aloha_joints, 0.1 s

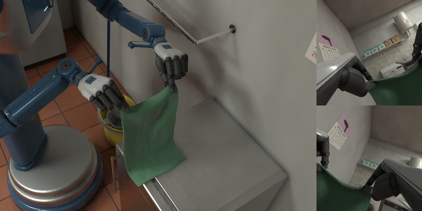R joints -6 25 -35 136 -67 -78 78, 590 -249 1204, 77 -28 -58, 43 -44 79, 0, tips 22 54 178, 25 73 179, 9 64 89, -14 61 79, -31 59 72. L joints 29 25 -42 106 53 -26 -3, 736 -100 1206, 35 -66 -67, -51 47 -72, 0, tips 23 -53 177, 24 -73 178, 9 -64 89, -15 -61 79, -31 -59 73. Torso joints 634. Camera 846 -1044 2176, -11 65 -75, 98 22 4
[0.510, 0.433, -0.742, 1.850, 0.926, -0.445, -0.056, 0.00, 0.023, -0.053, 0.177, 0.024, -0.073, 0.178, 0.009, -0.064, 0.089, -0.015, -0.061, 0.079, -0.031, -0.059, 0.073, -0.113, 0.445, -0.619, 2.369, -1.177, -1.355, 1.363, 0.00, 0.022, 0.054, 0.178, 0.025, 0.073, 0.179, 0.009, 0.064, 0.089, -0.014, 0.061, 0.079, -0.031, 0.059, 0.072, 0.634]

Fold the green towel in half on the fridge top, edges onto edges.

[0.479, 0.485, -0.756, 1.872, 0.966, -0.424, -0.073, 0.00, 0.024, -0.082, 0.165, 0.030, -0.043, 0.164, 0.009, -0.064, 0.089, -0.014, -0.061, 0.079, -0.030, -0.059, 0.073, -0.152, 0.429, -0.655, 2.357, -1.215, -1.359, 1.398, 0.00, 0.024, 0.085, 0.166, 0.029, 0.043, 0.165, 0.009, 0.064, 0.089, -0.014, 0.062, 0.079, -0.031, 0.059, 0.072, 0.633]
